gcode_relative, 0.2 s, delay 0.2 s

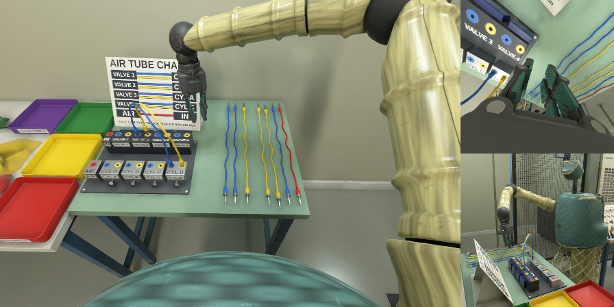R 710 124 989, -17 -6 -98, 33 -94 0, 26. Camera 128 1 1454, 65 1 -76, 2 -100 0

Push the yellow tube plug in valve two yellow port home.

G91 G1 X5.7 Y8.8 Z0.2 A-0.1 B0.1 C-7.9 S25.5
